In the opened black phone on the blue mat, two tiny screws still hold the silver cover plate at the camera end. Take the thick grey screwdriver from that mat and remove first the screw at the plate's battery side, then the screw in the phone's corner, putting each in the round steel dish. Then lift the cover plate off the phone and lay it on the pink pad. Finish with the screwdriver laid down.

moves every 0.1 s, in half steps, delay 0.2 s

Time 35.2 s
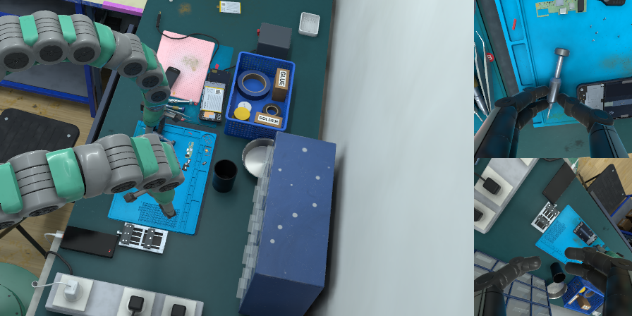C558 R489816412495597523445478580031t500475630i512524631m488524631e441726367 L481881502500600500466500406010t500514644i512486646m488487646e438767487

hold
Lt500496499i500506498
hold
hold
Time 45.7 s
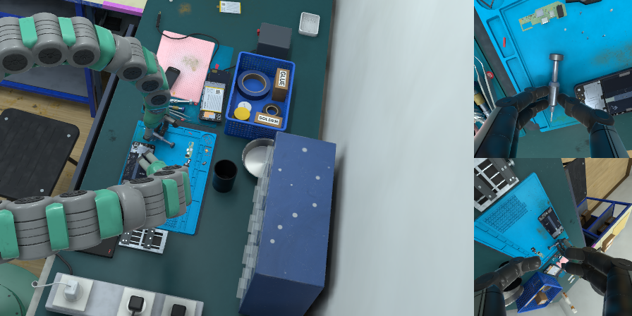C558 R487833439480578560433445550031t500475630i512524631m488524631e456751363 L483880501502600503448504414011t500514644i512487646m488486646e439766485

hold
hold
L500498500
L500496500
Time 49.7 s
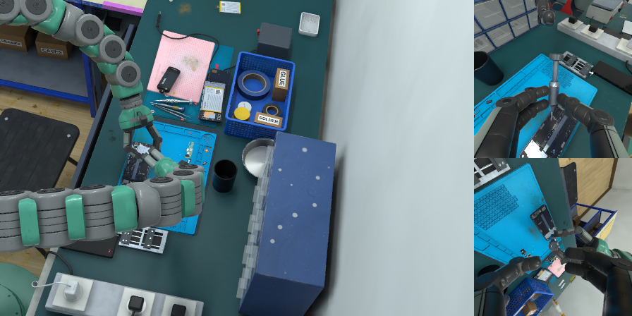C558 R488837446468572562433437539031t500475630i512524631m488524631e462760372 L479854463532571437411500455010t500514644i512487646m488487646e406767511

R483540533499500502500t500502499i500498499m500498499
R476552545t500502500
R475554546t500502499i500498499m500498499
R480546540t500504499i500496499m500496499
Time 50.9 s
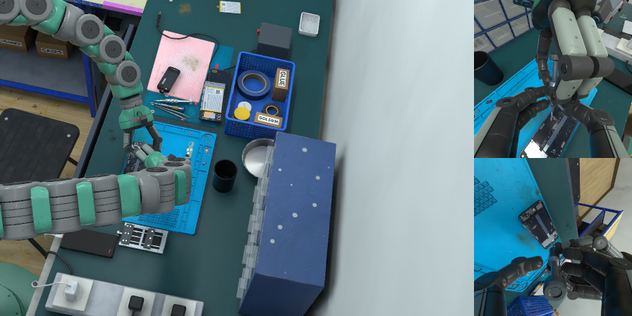C558 R481854460468572562433437539026t500478629i512521631m488521631e462769383 L479854463532571437411500455010t500514644i512487646m488487646e406767511

Rt500503500i500497500m500497500
Rt500505500i500495500m500495500
Ri500495500m500495500
Rt500503500i500495500m500495500
Rt500503500i500495500m500495500
Ri500495500m500495500
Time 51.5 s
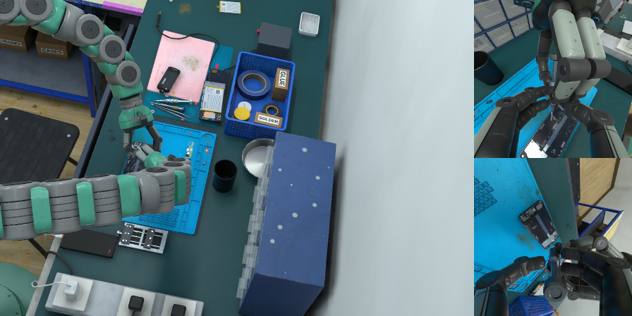C558 R481854460468572561433437539018t500482629i512517631m488517631e462769383 L479854463532571437411500455010t500514644i512487646m488487646e406767511

Rt500503500i500495500m500495500
Rt500504500i500495500m500494500
Rt500499500i500500499m500494499
Rm500494499
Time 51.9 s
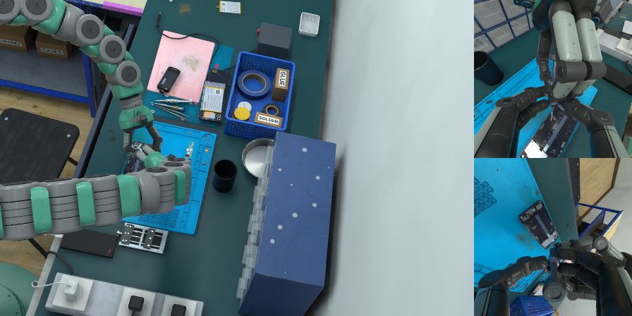C558 R481854460468572561433437539010t500485629i512512631m488512631e462769383 L479854463532571437411500455010t500514644i512487646m488487646e406767511

Rt500502499i500498499m500497498
Rt500506497i500495498m500496497
Rt500508496i500493497m500493495
Rt500508496i500492496m500492495 Lt500493498i500507498m500506498
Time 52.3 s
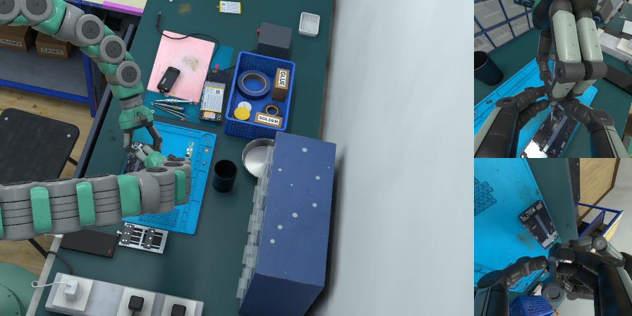C558 R481854460468572561433437539009t500485630i512511631m488510632e462769383 L479854463532571437411500455010t500514644i512486646m488487646e406767511

Lt500498499i500502499m500502499
Lt500501500i500500499m500499500
Lt500502500i500499499m500498500
Lt500503500i500499499m500497500
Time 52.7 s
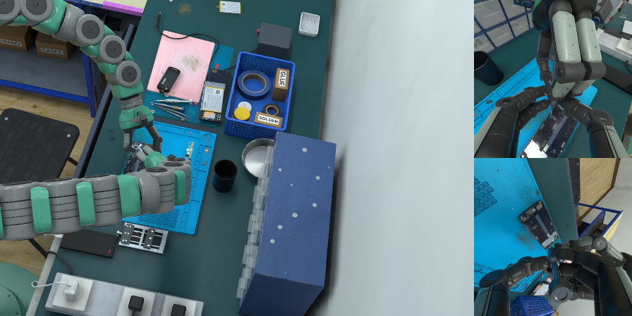C558 R481854460468572561433437539007t500486629i512511631m488510631e462769383 L479854463532571437411500455010t500513644i512485647m488487645e406767511

Rm500493496 Lt500503500i500498500m500497500
Rt500506497m500494497 Lt500506501i500495500m500494501
Rt500504498i500493497m500495498 Lt500506501i500494500m500494501
Lt500505501i500494500
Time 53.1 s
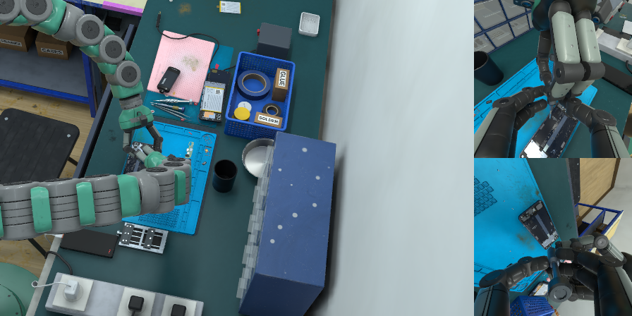C558 R481854460468572561433437539007t500486629i512511631m488509631e462769383 L479854463532571437411500455018t500518644i512482646m488483646e406767511

Li500497500
Ri500494496 Lt500502500
Li500501500m500499500
Lt500501500
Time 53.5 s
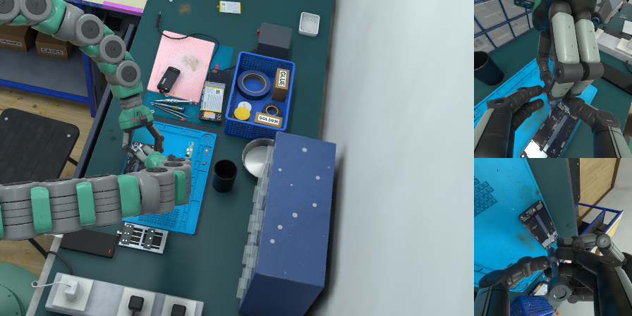C558 R481854460468572561433437539007t500486629i512510631m488509631e462769383 L479854463532571437411500455028t500522645i512477646m488478646e406767511

hold
hold
L495490509t500501500i500499500m500499500
L491478521t500502500i500498500m500498500
L481464539
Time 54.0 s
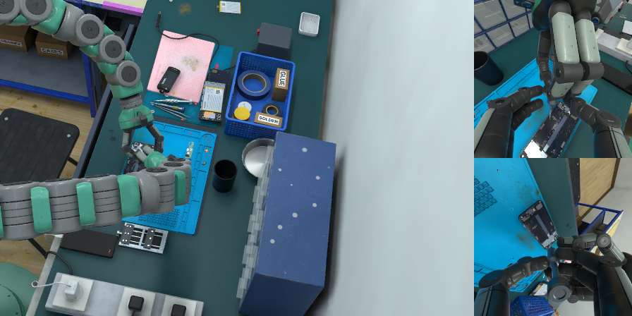C558 R481854460468572561433437539007t500486629i512510631m488509631e462769383 L479853464532571437411500455029t500523645i512478646m488478646e405767511

L471458554t500502500i500498500m500498500
L464476569495490496500
R500500500498502499500 L459504581491480492500t500502500i500498500m500498500e425518562
R500500500490508497500 L455526585486476491500e423528568
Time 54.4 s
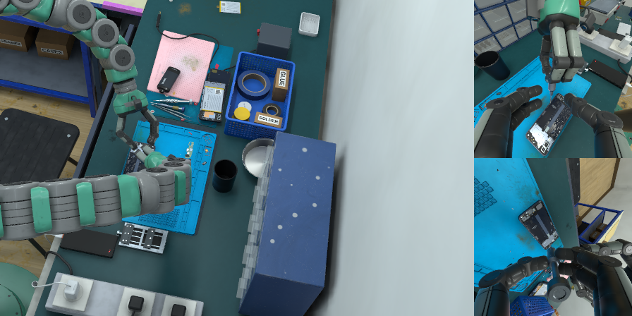C558 R481854460468572562433437539007t500486629i512510631m488509631e462769383 L473846475535570437412501452033t500526645i512475646m488475647e396763517

R502500501480514496500 L451538587486474491500t500502500i500498500m500498500e424536567
R501498506464524493500i500493495m500497498 L451542587486474491500e421544564
R501500506451532490500 L454540584488474490500t500502500i500498500m500498500e426546558
R501500506446536487500e446440593 L460540576489474491500e435542550
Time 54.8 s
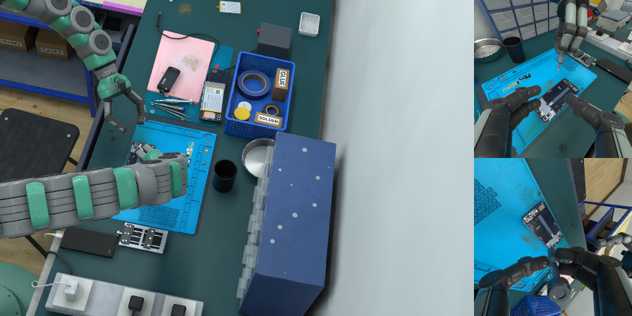C558 R481855460476582553436446555007t500486629i512510631m488509631e459762388 L464853493551560439423501436037t500528645i512473646m488474647e379771532

R502500507446536487500t500506497m500496498 L465542564489476491500e444544542
R501500508445538488500i500492495 L477552543492484494500e468550533
R501504508442544488500t500507496i500491494m500495497 L496564520497492497500e505550519
R504502508452554492500 L512562502e529542509
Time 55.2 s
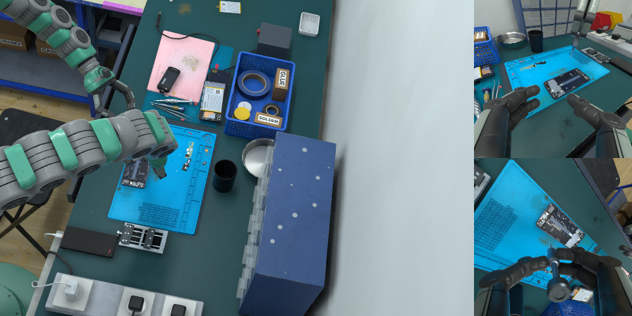C558 R482855461494598520452479585007t500486629i512510631m488509631e448753410 L456862507565551444435500424040t500529645i512472646m488472647e367782541

R501504506476566498500 L512550495e532530503
R500504503493576499500t500507497 L508528494e520514501
R502502501500578500500 Le508504499
R503502503500578500500
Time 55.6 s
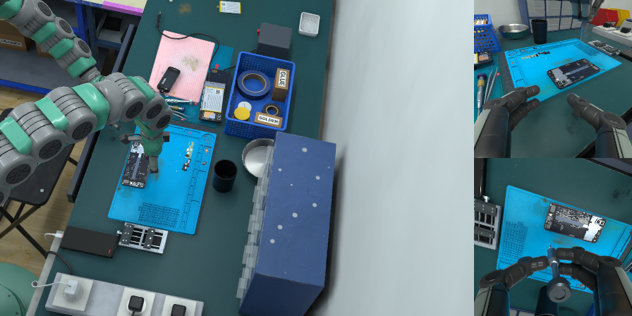C558 R483856461500600500497500600007t500486629i512510631m488509631e442755424 L459873506566551445435500424040t500529645i512472646m488472647e372789543

R503502503500580500500
R502502501500580500500 L500500500
R503502500500578500500
R504502501500578500500
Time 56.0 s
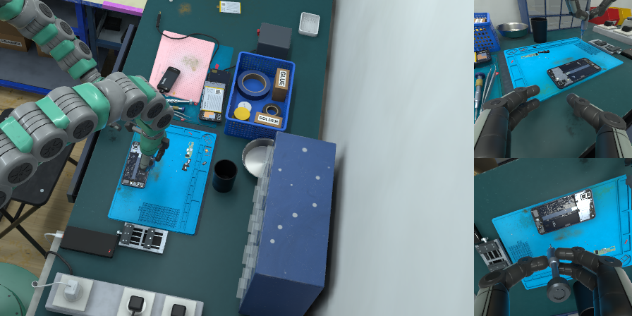C558 R483856462500600499547500588007t500486629i512510631m488509631e443755425 L459873506566551445436500424040t500529645i512472646m488472647e372789543

R502502501500580500500
R502502501500580500500
R502502501501578498500
R502504501501578498500
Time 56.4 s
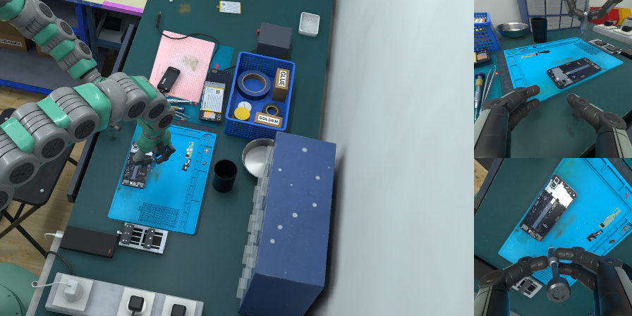C558 R484857462500600499591501541007t500486629i512510631m488509631e443756425 L459873506566552445436500424040t500529645i512472646m488472647e372789542

R503502500500578500500
R503502500500580500500
R502502501500578500500
R502502501500578500500i500490493m500496498
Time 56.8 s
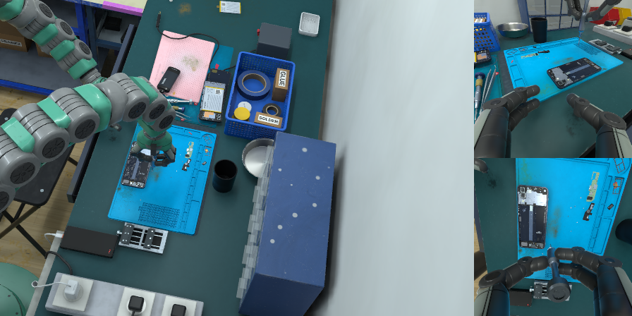C558 R484857462500600500599500484007t500486629i512510631m488509631e444757425 L459873506566552445436500424040t500529645i512472646m488472647e372789542

R503502503500580500500
R504502501500580500500
R503502500500578500500
R502502501500578500500
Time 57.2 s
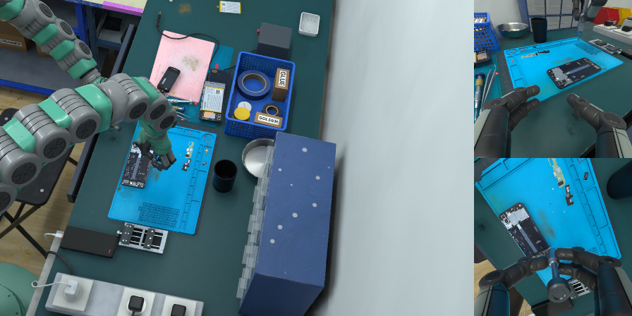C558 R485858462500600500578500437007t500486629i512510631m488509631e444757425 L459873506566552445436500424040t500529645i512472646m488472647e372789542

R502502501500578500500
R502502501500578500500
R502502501501580498500
R502502501501578498500
